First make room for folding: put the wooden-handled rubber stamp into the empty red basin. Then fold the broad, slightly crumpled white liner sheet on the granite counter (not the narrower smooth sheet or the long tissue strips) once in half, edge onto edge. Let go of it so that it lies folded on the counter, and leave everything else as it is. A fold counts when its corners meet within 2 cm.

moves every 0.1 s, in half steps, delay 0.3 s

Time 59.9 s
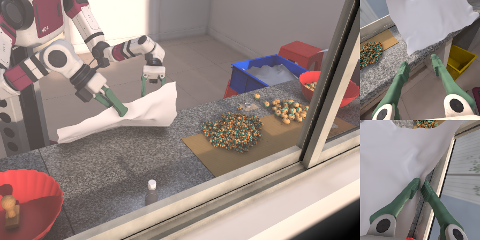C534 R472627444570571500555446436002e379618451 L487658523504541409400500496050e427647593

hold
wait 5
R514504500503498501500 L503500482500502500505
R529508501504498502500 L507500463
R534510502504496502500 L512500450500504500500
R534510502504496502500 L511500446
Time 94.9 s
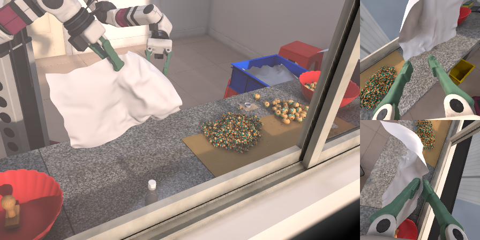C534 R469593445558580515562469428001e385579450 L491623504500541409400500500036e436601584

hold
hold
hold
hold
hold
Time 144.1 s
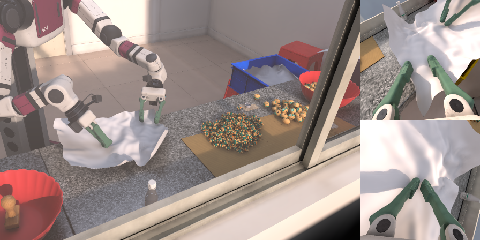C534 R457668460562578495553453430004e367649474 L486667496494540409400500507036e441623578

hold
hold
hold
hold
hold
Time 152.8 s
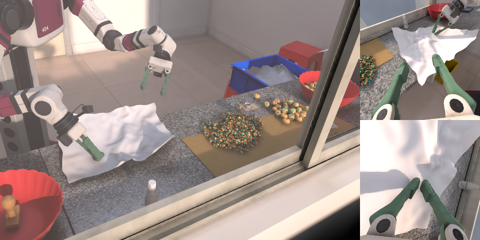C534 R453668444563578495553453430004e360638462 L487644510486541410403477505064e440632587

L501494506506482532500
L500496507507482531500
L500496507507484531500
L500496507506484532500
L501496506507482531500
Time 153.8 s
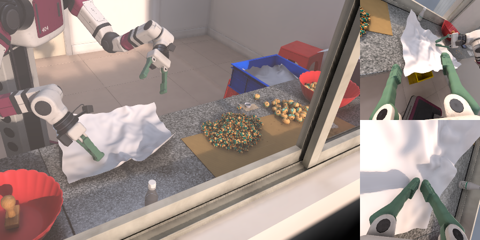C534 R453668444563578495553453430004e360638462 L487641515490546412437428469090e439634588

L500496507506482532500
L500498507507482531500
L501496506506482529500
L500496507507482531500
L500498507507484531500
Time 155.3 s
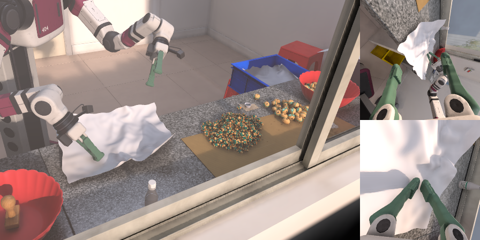C534 R453668444563578495553453430004e360638462 L487638520490554417532422446090e441633589

L500500500500500500500
L500500500
R500502504
R501502516500498500500
R502502529500496500500
R502502537501494502500
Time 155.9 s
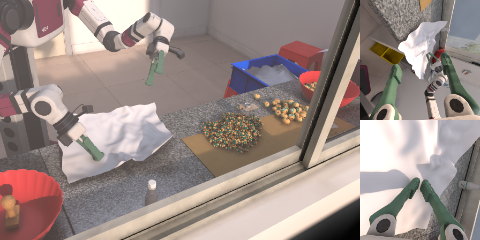C534 R453668444562578494553452430004e360638462 L487638521490555417534423445090e440633589

R501502539501494502500
R501502539500496500500
R501502539500496500500
R501502539500494500500
R501502539500494500500
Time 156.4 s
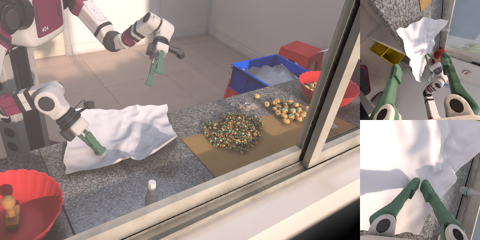C534 R453668452562578497556453432004e361643467 L487638521490555417534423445090e440633589

R501502539501494502500
R501502539
R502502537502496499500
R501502532502496499500
R500502519500496500500
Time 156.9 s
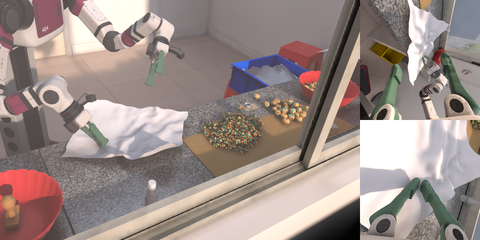C534 R453668463562578500559453435004e363649474 L487638521490555417534423445090e440633589

R500502507
hold
hold
hold
hold
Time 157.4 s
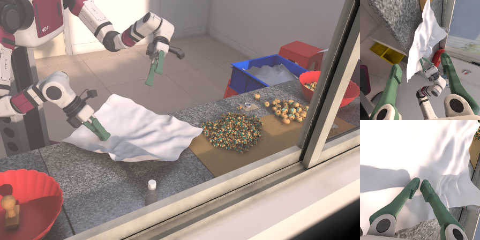C534 R453668469563578501561452436004e364652478 L487638521490555417534423445090e440633589

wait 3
R503482498496500498540
R506462494493500493540
R506448491491500489540
R507448489488500491540
R510468478479498497540
R513494468469496500533
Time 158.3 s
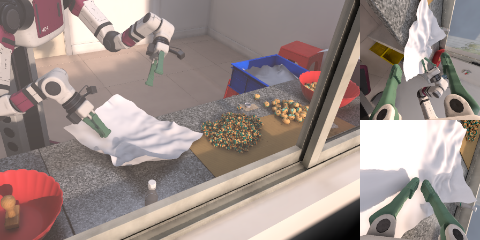C534 R454661468566575498558447439014e364650475 L487639521490555417534423445090e440633589

R514506466464496503500
R512506467465494508500
R508506471464494510500
R505506474465494512500
R504506476466494514500
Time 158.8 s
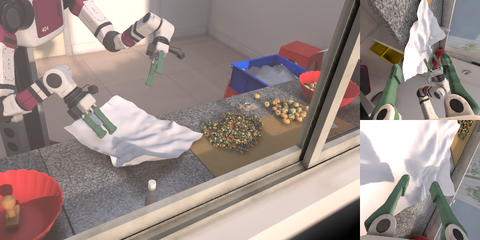C534 R457657460566573483560434455053e369651477 L487638521490555417534423445090e440633589

R503506482468494517500
R500508486469494519500
R498506489470494521500
R499504494473494521500
R498504497474492523500
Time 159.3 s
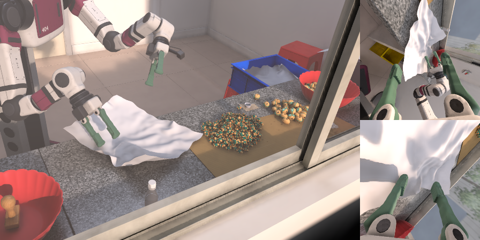C534 R458659454557573462573434483055e380655487 L487638521490555417534423445090e440633589

R496504500475492525500
R495504503476492526500
R495502508477490528500
R495500510479490527500
R495498510480490529500
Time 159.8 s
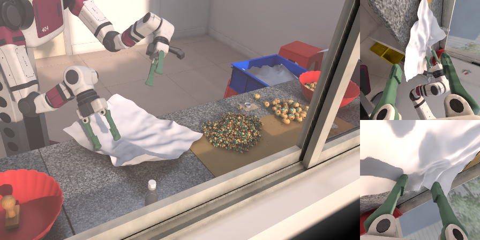C534 R458661453544574448587451504055e388657497 L487638521490555417534423445090e440633589

R494496513480490529500
R494494518483490529500
R494494520486490530500
R494492520486490530500
R495494519486490527500
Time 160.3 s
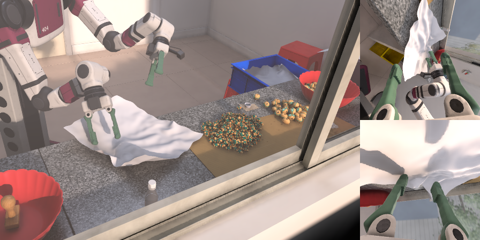C534 R456660457529573438596479520055e395656506 L487638521490555417534423445090e440633589

R498510513492494517500
R499528506497498507500
R498534501
R499530498
R499518498
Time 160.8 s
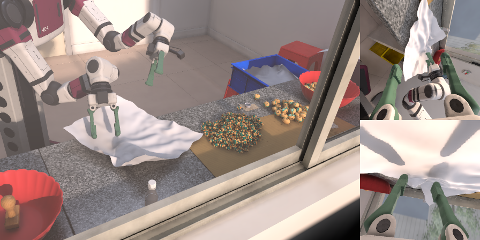C534 R455662461519572433596500528055e398656513 L487638521490555417534423445090e440633589

R500506500
hold
hold
hold
hold
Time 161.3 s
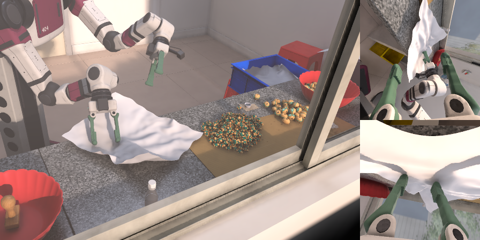C534 R455666460519572433596500528055e396657514 L487638521490555417534423445090e440633589

R498498501
hold
hold
hold
hold
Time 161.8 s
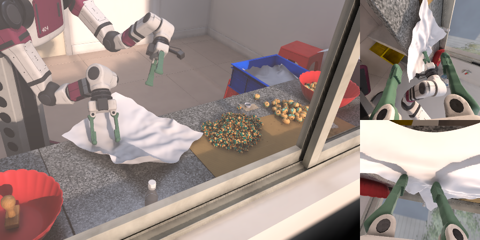C534 R455666461519572433596500528055e396657514 L487638521490555417534423445090e440633589

hold
R500504500
R500508500
R500508500
R500506500
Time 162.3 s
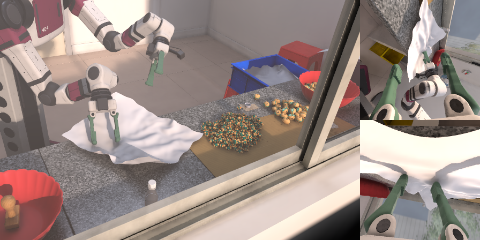C534 R455666461519572433596500528055e395657514 L487638521490555417534423445090e440633589

R500506500
R498508501
R498508501
R500500500500500500500
hold
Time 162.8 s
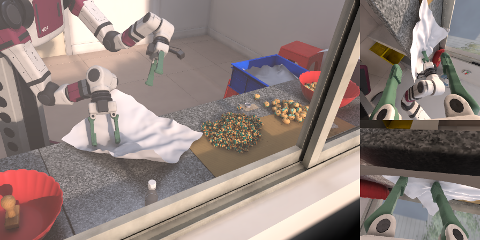C534 R455667461520571433596500528055e395657515 L487638521490555417534423445090e440633589

hold
hold
hold
hold
hold
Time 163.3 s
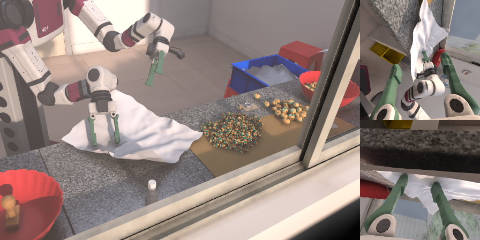C534 R455667461520571433596500528055e395657515 L487638521490555417534423445090e440633589

hold
hold
hold
hold
hold
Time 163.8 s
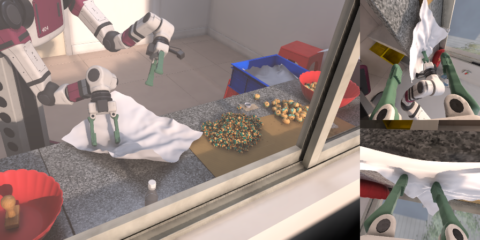C534 R455667461520571433596500528055e395657515 L487638521490555417534423445090e440633589

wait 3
R500504500501500502500
R498504501504500502500
R485504498503496501500
R472504494500492500500
R467504492501490502500
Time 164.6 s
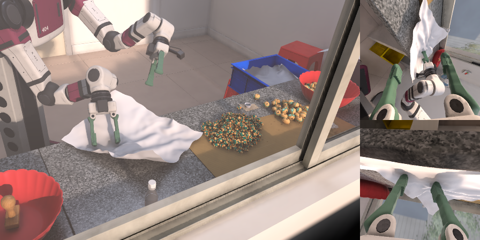C534 R455667461519572433596500528055e395657514 L487638521490555417534423445090e440633589

R466504491501490502500
R468504489500490500500
R472504494500488500500
R485504498499482503500
R496504500501476502500
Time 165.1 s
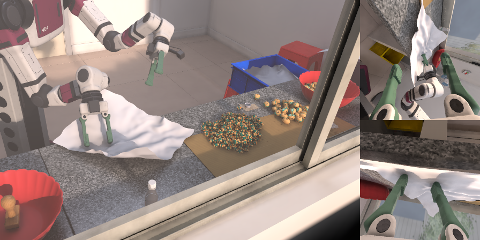C534 R448667459524572435594500534055e388660514 L487638521490555417534423445090e440633589

R501504502500472500500
R501504502500470500500
R502504503501468502500
R502504503501468502500
R502504503500472500500
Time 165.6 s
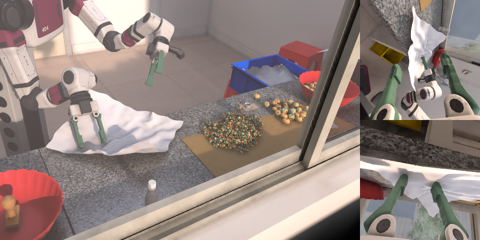C534 R445667459537572442584500554055e378662511 L487638521490555417534423445090e440633589

R502504503500476500500
R504504502500478500500
R504504502501476502500
R503504505501472502500
R503504505500470500500
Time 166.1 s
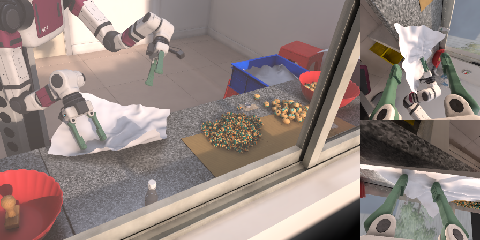C534 R446667460551572453568500574055e371662505 L487638521490555417534423445090e440633589

R505504504500468500500
R503504505501468502500
R504504507501470502500
R505504509500472500500
R512504511500480500500
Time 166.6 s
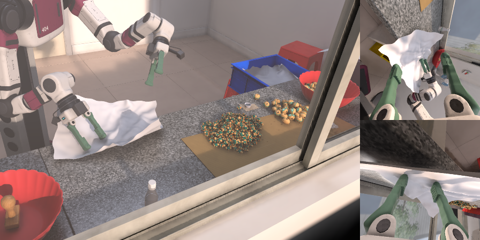C534 R447667461561572468546500589055e363660494 L487638521490555417534423445090e440633589

R521504515500490500500
R528504518500494500500
R529504520501494502500
R530504522
R532504520500496500500
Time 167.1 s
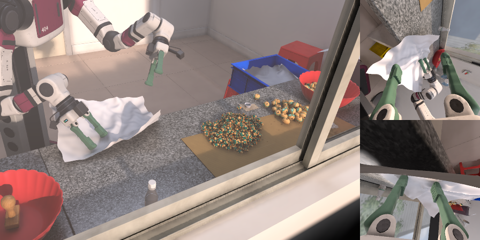C534 R450667465566572479530500595055e364659491 L487638521490555417534423445090e440633589

R529504520500496500500
R527504516500496500500
R516504511
hold
hold
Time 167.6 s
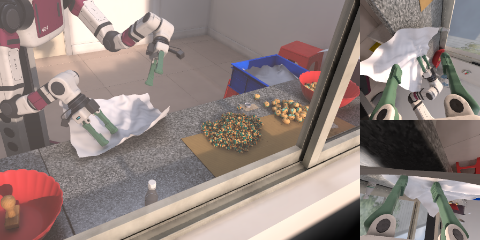C534 R458667470567572482526500597055e373660497 L487638521490555417534423445090e440633589

R502504499
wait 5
Re503506498 L500508500e500506500
Re507512493 L500516500e500516500
R502502499e511518488 L502524499e500524500
Re514522484 L502530499e500528500
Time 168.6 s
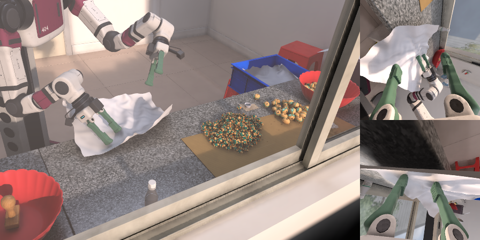C534 R459667471567572483525500597055e374661498 L487638521490555417534423445090e440633589

Re517526482 L502534499e500534500
Re518528480 L500536500e500536500
Re519526477 L502536499e500536500
Re518524480 L502534499e500534500
R499504498e516520481 L500530500e500532500
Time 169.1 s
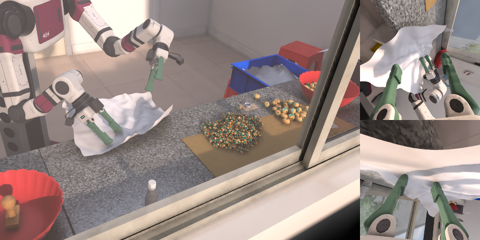C534 R459667471567572483525500597055e378667494 L487646521490555417534423445090e440642589

Re511516484 L500526500e500526500
L500520500e500518500
hold
hold
R502504499
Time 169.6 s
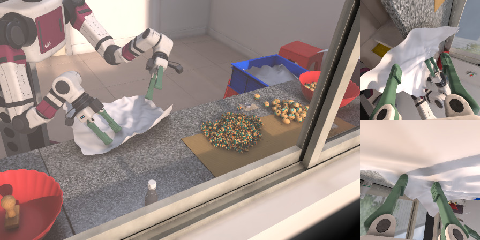C534 R459667471567572483525500597055e381672489 L487655521490555417534423445090e440649589

hold
L501502497500500500510
L500504486504500502500
L499506475507498503500
L498506471509498504500
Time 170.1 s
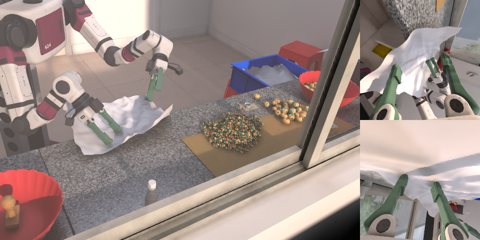C534 R459667471567572483525500597055e381672489 L487655521490555417534423445090e440650589

L498508471509498504500
L500514477507498503500
L497522483
L495526489502498499500
R499504498 L499530494
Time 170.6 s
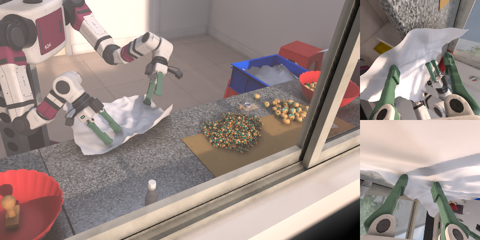C534 R459667471567572483525500597055e381672489 L487658514489560421537429441100e440645583

L500530496502498499500
L500530496
L502530492502498499500
L504530491
L504528488501498497500
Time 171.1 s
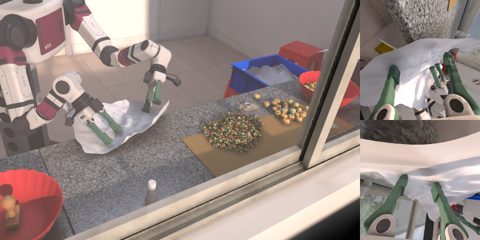C534 R459667471567572483525500597055e381672489 L486665512490561421538429440100e438647582

L508526486
L509526485502498499500
L511524484503496498500
L512522481
L513520480501498497500
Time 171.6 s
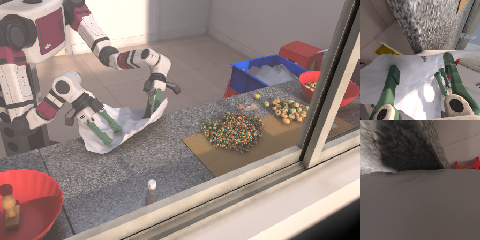C534 R459667471567572483525500597055e381672489 L487672509492562422537429440100e437646581

L517518478502496496500
L519516477502496496500
L517510475502496496500
L519510477502494496500
L512506485
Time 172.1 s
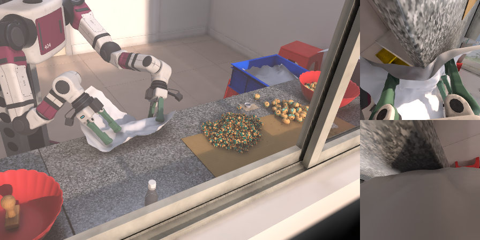C534 R459667471567572483525500597055e381673489 L490677503495563423537429440100e440638577

R502506499
hold
hold
hold
L503508498
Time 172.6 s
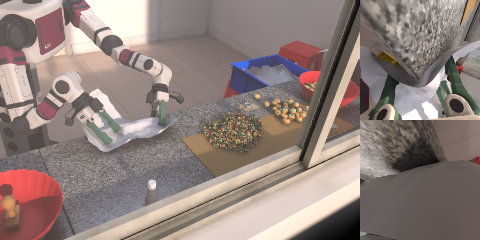C534 R459667471567572482525500597055e381673489 L492678500498564423537429440100e442632575

R501500497499500503525 L503510498
R501476497 L503510501
R503450498
R506442506506504499500
R509452511514510496500
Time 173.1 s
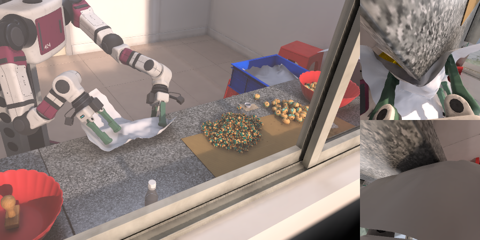C534 R459665471567572482525500597055e383672487 L493679499499564423537429440100e443630574

R508470509522516494500
R506486506526520493500
R505492504528522492500
R505494504528522492500
R506496506526522493500
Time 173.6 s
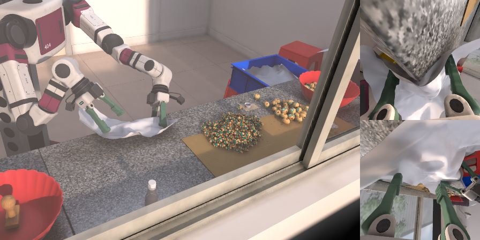C534 R460654473568572485536485592080e389666480 L493679499499564423536428441100e443630574

R506494506526522493500
R507494507528522492500
R506494506528520492500
R506494506526520493500
R507494507526522493500
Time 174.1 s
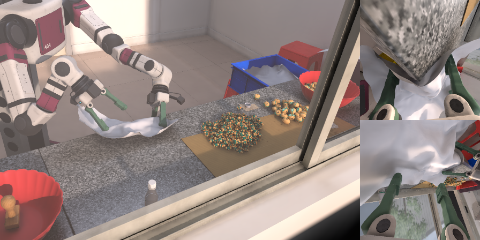C534 R461652475571570489552459575080e388665479 L493679500499564423536428441100e443630574

R507494507528522492500
R507494507528522492500
R507494507526522493500
R507494507526522493500
R507494507528522492500
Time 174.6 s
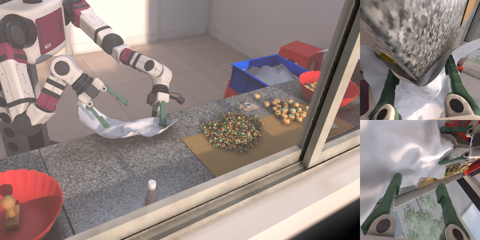C534 R462650477574567492561439550080e388664478 L493679500499564423536428441100e443630574

R507494507528522492500
R507494507526520493500
R507494507526520493500
R506494506528522492500
R507494507527522490500
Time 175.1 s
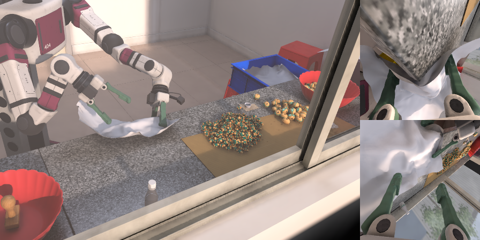C534 R464648479577564493564425518080e390665481 L493679500499564423536428441100e443630574

R507494507525522491500
R507494507526522493500
R506494506526522493500
R506494506526522493500
R506494506526522493500
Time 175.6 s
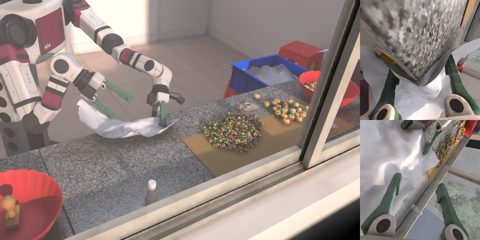C534 R465646482580559492558420485080e392667486 L493679500499563423536428441100e443630574

R507494507528522492500
R507494507528520492500
R508494505526520493500
R507496503520518495500
R505498504515512498500
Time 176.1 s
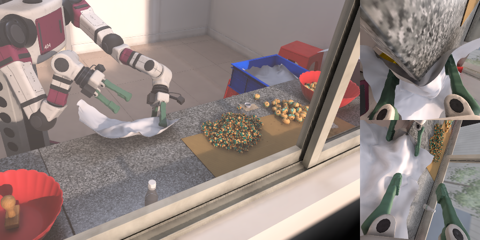C534 R466643484583555491545424453080e396669493 L493679500499564423536428441100e443630574

hold
R502502499502502499500
hold
hold
hold
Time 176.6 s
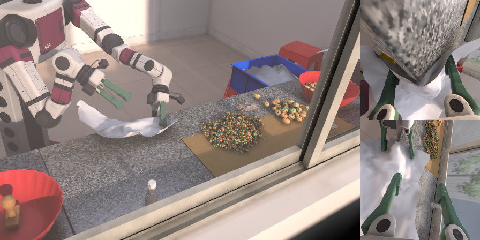C534 R467642485584554489538429440080e398669497 L493679500499564423536428441100e443630574

hold
R503502498
R505504497
hold
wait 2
R510518508506502506520
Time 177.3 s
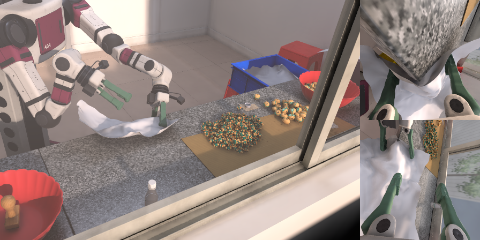C534 R467643484584554489537429440080e397669497 L493679500499564423536428441100e443630574

R515534517509504511500
R515542521510504513500
R510544520511504514500
R496546517510504513500
R482546513507504512500
R477544512506504510500
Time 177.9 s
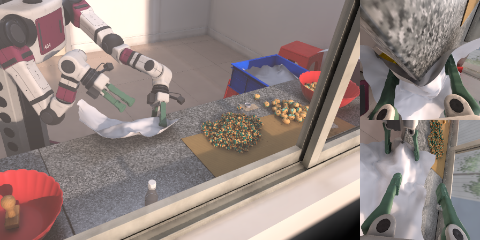C534 R469650488579560490541436435086e400671506 L493679500499563423536428441100e443630574

R476544508505504509500
R478542499501504509500
R481540493498504508500
R484538486496504505500
R487536482494504506500
